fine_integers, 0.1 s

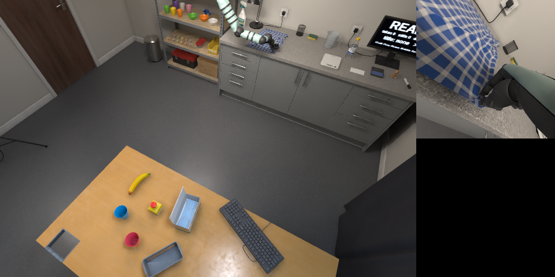R 565 198 77, 30 1 -95, 10 99 4, 0, tips 13 39 126, 21 52 126, 5 44 74, -11 40 66, -27 38 60. Base. Camera 1042 -2018 1442, -30 51 -80, 87 50 0
56514,19756,7688,1566,28296,340,0,1269,3881,12554,2079,5173,12606,500,4361,7377,-1132,4017,6586,-2703,3756,5953,0,0,0

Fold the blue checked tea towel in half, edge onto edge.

56407,19743,7457,1550,28314,330,0,1769,6681,11354,1879,2473,11206,500,4359,7100,-1131,4016,6301,-2703,3756,5653,19,17,0
